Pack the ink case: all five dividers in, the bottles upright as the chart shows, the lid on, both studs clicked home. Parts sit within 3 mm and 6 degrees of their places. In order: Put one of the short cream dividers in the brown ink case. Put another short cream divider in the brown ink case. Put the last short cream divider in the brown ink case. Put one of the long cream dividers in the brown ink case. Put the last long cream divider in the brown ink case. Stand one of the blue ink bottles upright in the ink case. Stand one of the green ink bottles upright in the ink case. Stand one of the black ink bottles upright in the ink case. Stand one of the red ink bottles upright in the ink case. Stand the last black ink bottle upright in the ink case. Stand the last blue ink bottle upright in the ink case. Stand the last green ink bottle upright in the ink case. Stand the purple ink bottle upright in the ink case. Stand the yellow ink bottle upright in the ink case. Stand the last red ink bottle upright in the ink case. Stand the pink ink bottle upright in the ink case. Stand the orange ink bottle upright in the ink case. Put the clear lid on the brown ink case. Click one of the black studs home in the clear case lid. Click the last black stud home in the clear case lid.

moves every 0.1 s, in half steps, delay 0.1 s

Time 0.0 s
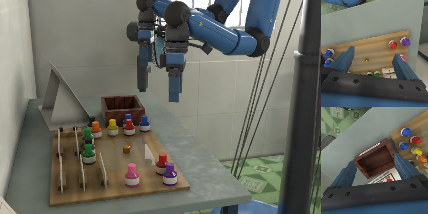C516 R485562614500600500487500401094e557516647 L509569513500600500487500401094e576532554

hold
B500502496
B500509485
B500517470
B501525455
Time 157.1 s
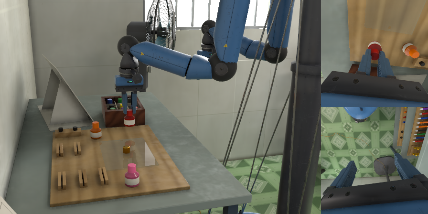C516 R555591680500600500408500462094e619551635 L472595566500600500402500478020e549551548

L501478498
L501492498
hold
hold
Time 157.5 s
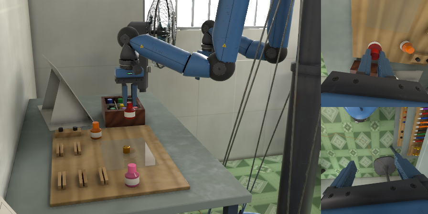C516 R555591680500600500408500462094e619551635 L472591566500600500402500478020e548551548

L495492524
L489484551
L483488579
L481496599
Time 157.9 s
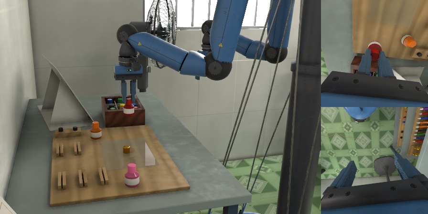C516 R555591680500600500408500462094e619551635 L470589576500600499402500478020e543550551

L478498607
L476500606
L474498609
L473496614
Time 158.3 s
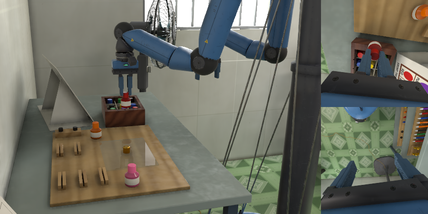C516 R555591680500600500408500462094e619551635 L465589599500600499402500478020e533547560

L476496610
L479500603
L480504587
L481508568
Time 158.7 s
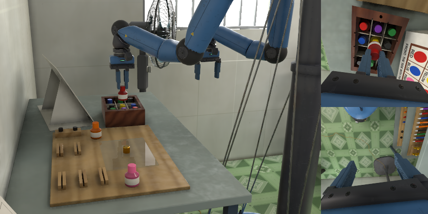C516 R555591680500600500408500462094e619551635 L460589622501600499402500478020e523540573

L488514541
L496518517502502501500
L499512504
hold
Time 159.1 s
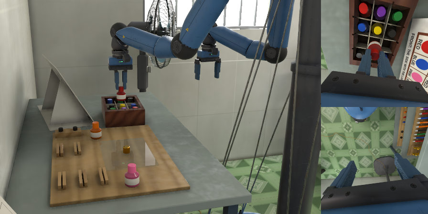C516 R555591680500600500408500462094e619551635 L458592628500600500402500479020e521538576

hold
hold
L500502497
L500506497
L500520500
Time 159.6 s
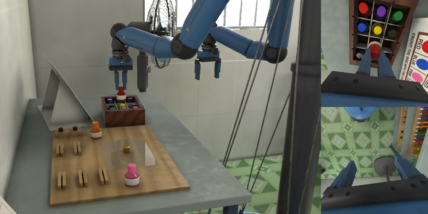C516 R555591680500600500408500462094e619551635 L458592627500600500402500479020e521538576

L502536501
L503546500
L501550498
L501546498
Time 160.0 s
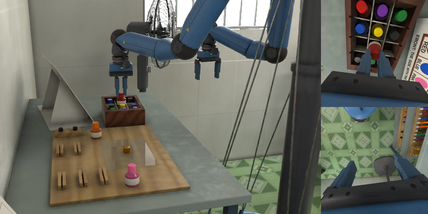C516 R555591680500600500408500462094e619551635 L458601627500600500402500479020e521538576

L498534499
L498516499
L500504500
hold
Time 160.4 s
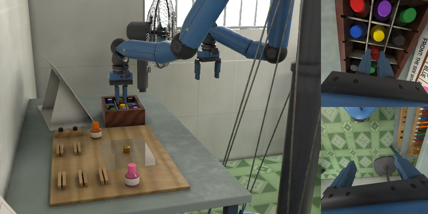C516 R555591680500600500408500462094e619551635 L458607627500600500402500479020e521538576

hold
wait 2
L500500500
L500502500500500500514
L500502500500500500510
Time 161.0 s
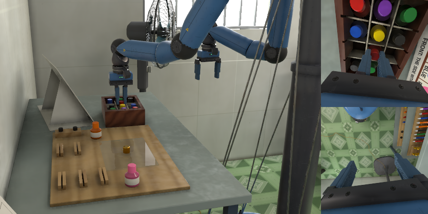C516 R555591680500600500408500462094e619551635 L458608627500600500402500479020e521538576

hold
hold
hold
hold
L500480500
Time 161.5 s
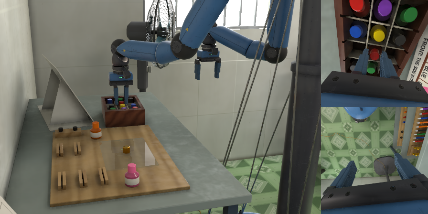C516 R555591680500600500408500462094e619551635 L458608627500600500402500479030e521538576

L500462497
L503462482500496500500
L509470460500494500500
L513478430500492500500
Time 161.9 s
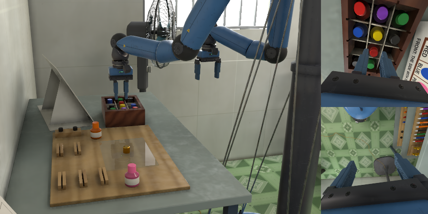C516 R555591680500600500408500462094e619551635 L459600623500600500403500477030e523540573

L516488406501488498507
L518498395500486497500
L519504391498484499500
L519504391499484502500
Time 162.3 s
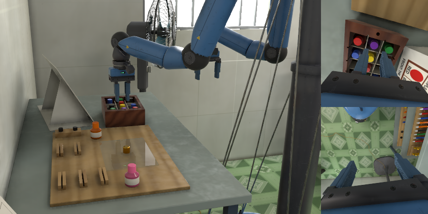C516 R555591680500600500408500462094e619551635 L462599601500600500406501467037e532547561

L518500392500484500500
L516498394498484499500
L514498394498484499500
L511500395498484499500
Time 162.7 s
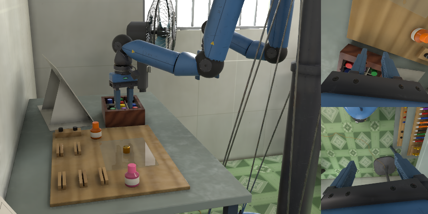C516 R555591680500600500408500462094e619551635 L466599578500600501410501456037e542550552

L508502395498482499500
L511502395497482500500
L515500393499482502500
L519498391500482500500
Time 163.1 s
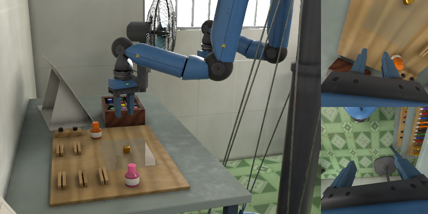C516 R555591680500600500408500462094e619551635 L468599554500600501417501444037e548551547

L519498391498482499500
L518502392498482499500
L515504393497484500500
L514504390497484500500
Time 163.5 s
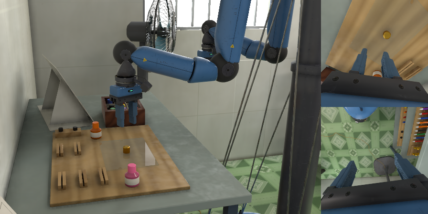C516 R555591680500600500408500462094e619551635 L472599531500600501425501434037e550551545

L515504388498482499500
L517500390498482499500
L516496391497484500500
L512496393497486500500
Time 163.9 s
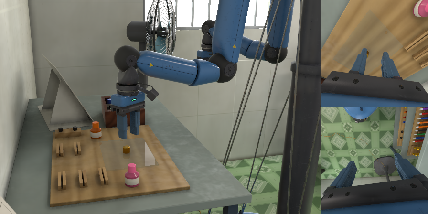C516 R555591680500600500408500462094e619551635 L475599507500600501434501425037e547551541

L509496394498486499500
L512498396498486499500
L516500401500486500500
L513504416500488500500
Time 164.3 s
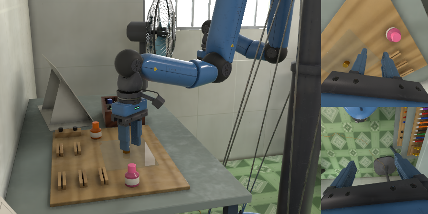C516 R555591680500600500408500462094e619551635 L478599484500600501443501418037e541549533

L507510431497492500500
L504516456
L502518480
L500512493
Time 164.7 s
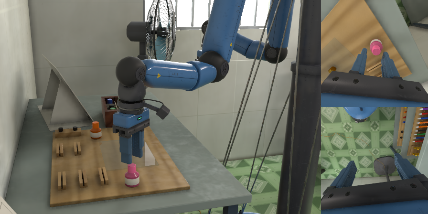C516 R555591680500600500408500462094e619551635 L480602474500600500446500416037e539547528

hold
hold
L500510500
L500520500
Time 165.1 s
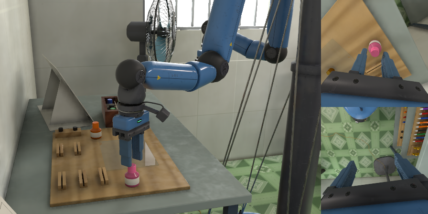C516 R555591680500600500408500462094e619551635 L480603474500600500446500416037e539547528

L500522500
L500518500
hold
L501502498
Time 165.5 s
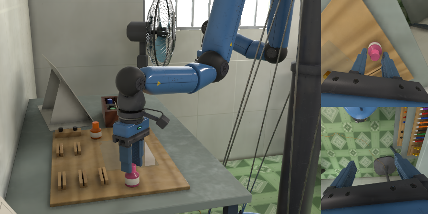C516 R555591680500600500408500462094e619551635 L479607474500600500446500416037e539547528

L501500498500500500463
hold
hold
hold
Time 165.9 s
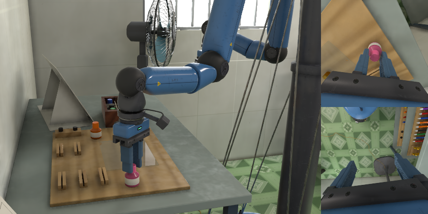C516 R555591680500600500408500462094e619551635 L480607473500600500446500416020e539547528

hold
hold
L500496500
L500482500
L500464500
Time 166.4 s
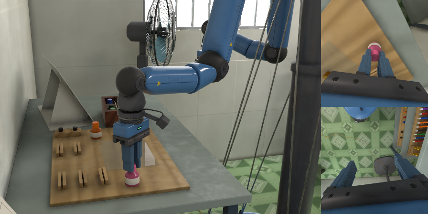C516 R555591680500600500408500462094e619551635 L480606473500600500446500416020e539547528

L500444500
L498434499
L498442499
L500460497
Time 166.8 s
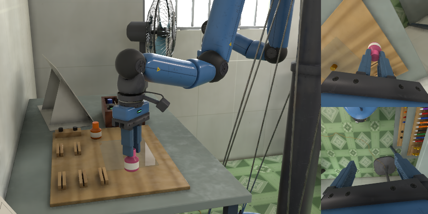C516 R555591680500600500408500462094e619551635 L479593473500600500446500416020e538547527

L500480497
hold
hold
hold
L501490523500496500500
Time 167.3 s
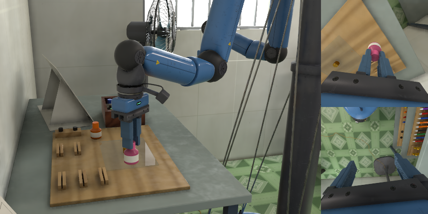C516 R555591680500600500408500462094e619551635 L479591473500600500446500416020e537547527

L500482549500494500500
L497486576500490500500
L496492595500488500500
L494496606501486498500
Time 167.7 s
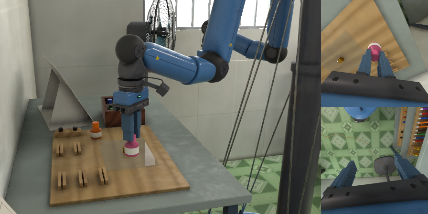C516 R555591680500600500408500462094e619551635 L479588485500600499451500413020e542549534

L491498609503486500500
L492500607502484501500
L492502607502484501500
L494500609503484500500
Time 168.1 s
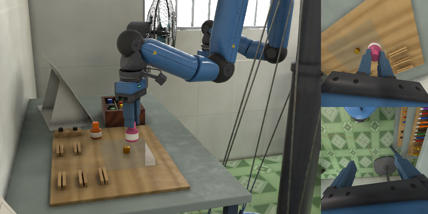C516 R555591680500600500408500462094e619551635 L477588509500600499461500408020e548551542

L496500610503484500500
L494502609502482501500
L491504609502482501500
L488504607502482501500
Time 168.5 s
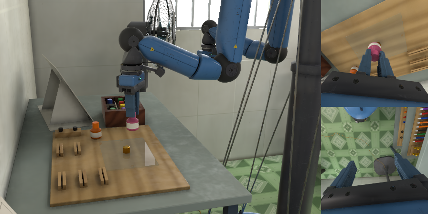C516 R555591680500600500408500462094e619551635 L476588532500600500473500404020e553551546

L489502605503482500500
L488500607503482500500
L488498610500484500500
L491498609500484500500
